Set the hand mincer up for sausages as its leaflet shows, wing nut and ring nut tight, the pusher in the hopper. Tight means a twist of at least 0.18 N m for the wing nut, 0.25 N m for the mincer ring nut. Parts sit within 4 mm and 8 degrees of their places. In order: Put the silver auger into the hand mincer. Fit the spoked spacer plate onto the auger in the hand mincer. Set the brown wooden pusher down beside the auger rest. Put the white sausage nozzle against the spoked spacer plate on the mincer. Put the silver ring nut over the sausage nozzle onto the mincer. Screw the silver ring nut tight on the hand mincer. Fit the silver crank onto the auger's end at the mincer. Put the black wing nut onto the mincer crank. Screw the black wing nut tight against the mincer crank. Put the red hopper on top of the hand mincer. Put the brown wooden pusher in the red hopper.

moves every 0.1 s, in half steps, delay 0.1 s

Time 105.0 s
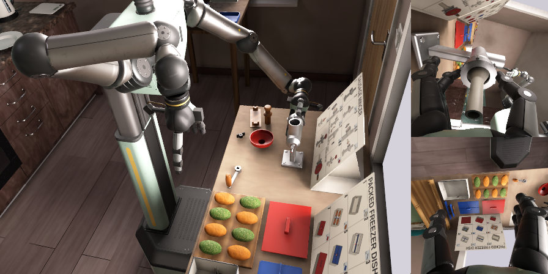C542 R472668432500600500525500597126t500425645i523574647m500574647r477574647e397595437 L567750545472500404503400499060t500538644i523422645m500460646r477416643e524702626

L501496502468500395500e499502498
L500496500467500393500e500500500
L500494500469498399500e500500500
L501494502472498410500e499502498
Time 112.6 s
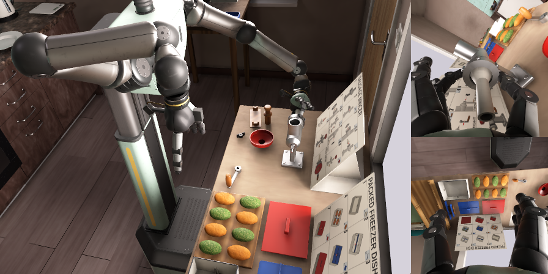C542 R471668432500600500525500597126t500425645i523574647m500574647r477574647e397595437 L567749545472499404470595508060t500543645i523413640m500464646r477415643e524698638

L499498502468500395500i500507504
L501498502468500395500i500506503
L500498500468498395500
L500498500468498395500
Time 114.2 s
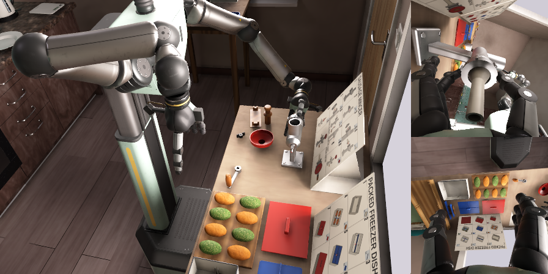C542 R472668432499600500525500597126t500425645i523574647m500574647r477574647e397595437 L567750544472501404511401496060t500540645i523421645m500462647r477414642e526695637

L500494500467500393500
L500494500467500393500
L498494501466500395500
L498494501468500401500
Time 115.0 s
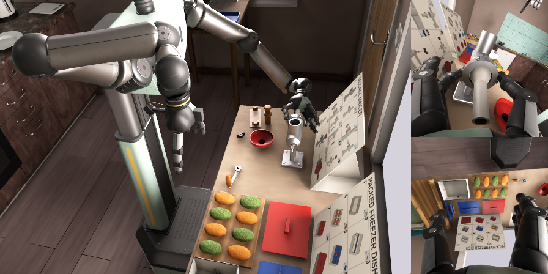C542 R472668432499600500525500597126t500425645i523574647m500574647r477574647e397595437 L567750544472501404407475527060t500542645i523422645m500464647r477414642e525702626

L498494501493500483500
L498494501
Lt500478496
hold
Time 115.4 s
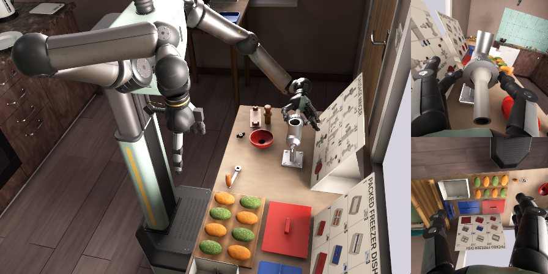C542 R472668432499600500525500597126t500425645i523574647m500574647r477574647e397595437 L567750544473500404405486527060t500543645i523422645m500465647r477414642e524703624

L496496501500500500500
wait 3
Lt500481497m500530491
L497494503t500492499m500513498r500499499
Lt500501500m500500501r500499500
L498494501501500504500m500499500
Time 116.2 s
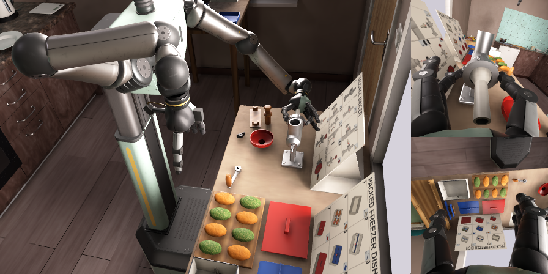C542 R472668432499600500525500597126t500425645i523574647m500574647r477574647e397595437 L567750544473500404405486527061t500543645i523422645m500464647r477414642e524703624

L498494501505500519500t500501500
L497498503512500538500
L497500503518500561500t500502500i500498499m500498500
L497500503523500581500t500506500i500493496m500493500r500496498
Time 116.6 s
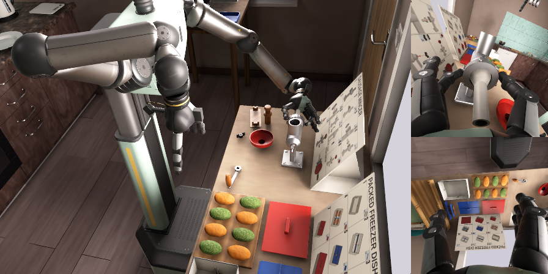C542 R471668432500600500525500597126t500425645i523574647m500574647r477574647e397595437 L567749544473500404408471526065t500545645i523422645m500462647r477414642e525701626

L497502503528502596500t500509500i500486492m500487499r500490493
L497500503532500605500t500510499i500485491m500487499r500489491
L496500501534500611500t500506500i500485490m500493500
L499498502533500609500t500502500i500489491m500498500r500493494
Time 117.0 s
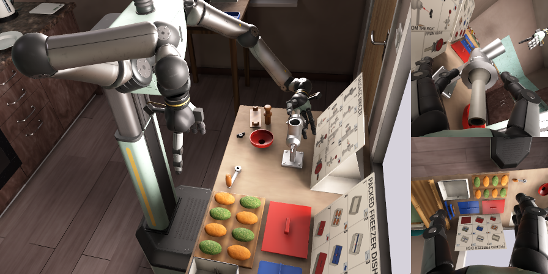C542 R472668432499600500525500597126t500425645i523574647m500574647r477574647e397595437 L567750544472500404451414514084t500552645i523410639m500451646r477407637e526697632

L495500503534500611500t500499500i500492494m500501500
L497498503534500611500t500497500r500494495
L497498503533500609500t500498500r500494495
L497498503534500611500i500499499r500494495
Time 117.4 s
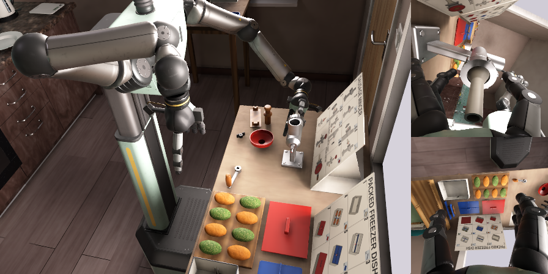C542 R472668432500600500525500597126t500425645i523574647m500574647r477574647e397595437 L567749544472500404543410488086t500553645i523398630m500449646r477403634e526694640

L496498501534500611500r500496496
L499498502534500611500r500496497
L499498502533500609500
L496498501532500612500
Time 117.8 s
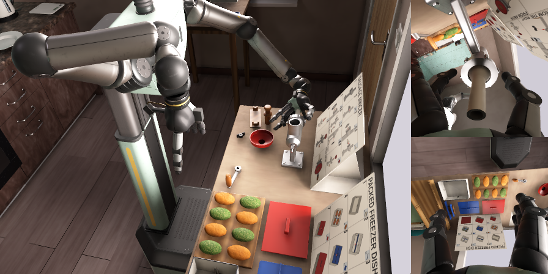C542 R472668432500600500525500597126t500425645i523574647m500574647r477574647e397595437 L567749544472500404591467474086t500553645i523397629m500449646r477399631e525694642

L498498501532500612500
L499498502533500609500
L499498502533502609500
L498496501533502609500
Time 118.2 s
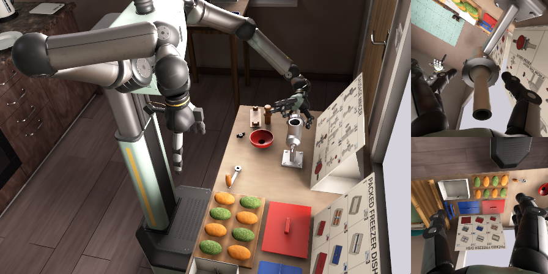C542 R472668432499600500525500597126t500425645i523574647m500574647r477574647e397595437 L567749544473499404581553476086t500552645i523397629m500449646r477398629e524696643

L500496500534500611500
L498498501534500611500
L498500501533500609500
L500498500534500611500
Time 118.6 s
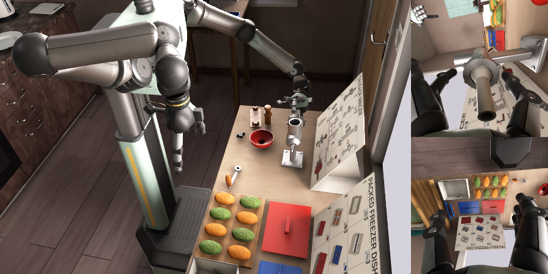C542 R472668432499600500525500597126t500425645i523574647m500574647r477574647e397595437 L567749544473499404513599496086t500552645i523397629m500449646r477398629e524697641

L500498500531500610500
L499498502531500610500
L498498501534500611500
L498498501533500607500
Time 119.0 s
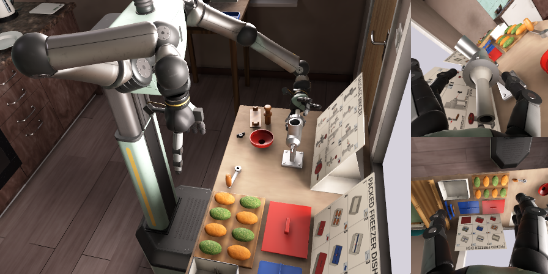C542 R472668432500600500525500597126t500425645i523574647m500574647r477574647e397595437 L567749544473500404427565520086t500552645i523397629m500449646r477398629e525699633

L498498501527500594500
L496498501522500575500
L496498501517502557500e508494481
L499498502513502542500
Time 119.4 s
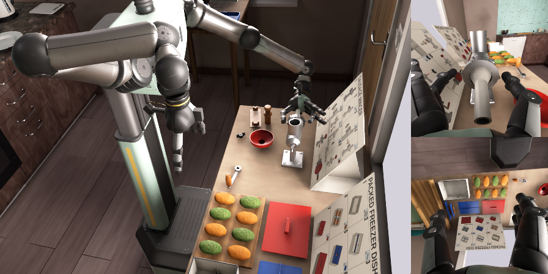C542 R472668432500600500525500597126t500425645i523574647m500574647r477574647e397595437 L567749544473500404404507527086t500552645i523397629m500449646r477398629e527699627

L499498502506500523500
L496498501502500508500
hold
hold
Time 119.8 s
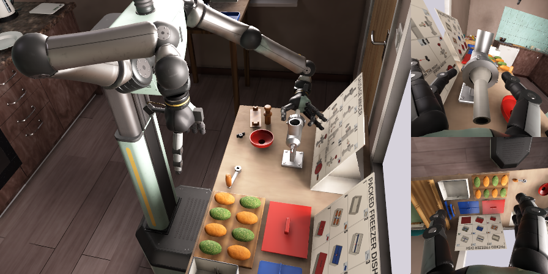C542 R472668432500600500525500597126t500425645i523574647m500574647r477574647e397595438 L567749544473500404405485527086t500552645i523397629m500449646r477398629e528698625

Lt500498500m500502500
Lt500495500m500506500
Lt500492500m500509500
Lt500489500m500511500
Lm500506500
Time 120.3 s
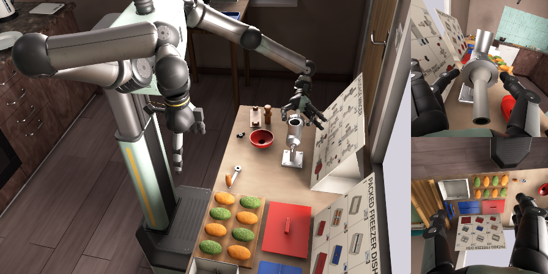C542 R472668432500600500525500597126t500425645i523574647m500574647r477574647e397595438 L567749544472500404405486527074t500547645i523397629m500456646r477398629e528698625

L497496503499500496500t500493500m500505500
L497496503493500481500t500506500m500501500
L498498501488500462500t500498500i500503503m500514499r500503502
L498498501482500439500t500488499i500506505m500526495r500506505
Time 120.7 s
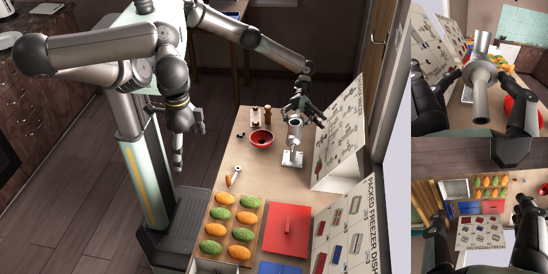C542 R471668432500600500525500597126t500425645i523574647m500574647r477574647e397595438 L567749544472500404404496528066t500544645i523397629m500460646r477398629e527698626

L496496501475500420500t500481497i500506505m500534491r500506505
L494496502471500406500t500481497i500506505m500531491r500506505
L495496503469500399500t500476496i500506505m500534490r500506505
L495498503467500393500i500506505r500507505
